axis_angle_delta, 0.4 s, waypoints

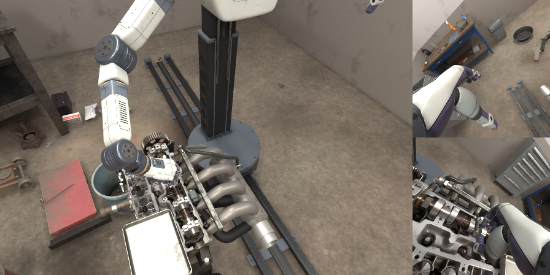R 435 -476 746, 1 1 -100, 14 99 1, 7, tips 17 31 106, 18 63 108, 6 43 74, -10 41 66, -21 39 59. L 625 -13 1258, 0 0 -100, -100 0 0, 96, tips 15 12 123, 21 -106 124, 4 -106 125, -13 -107 122, -28 -104 102. Base. Camera 920 -563 1474, -61 29 -74, 44 90 -1

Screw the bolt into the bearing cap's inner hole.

right position: -0.2 0.2 -0.2; rotation: -0.02 0.00 1.00 50.3; gripper: 0.7; thumb: 0.0 0.0 0.0; index: 0.0 0.0 0.0; middle: 0.0 0.0 0.0; ring: 0.0 0.0 0.0; little: 0.0 0.0 0.0
left position: 0.0 0.0 0.0; rotation: -0.96 0.22 -0.14 0.1
base: 0.0 0.0 0.0
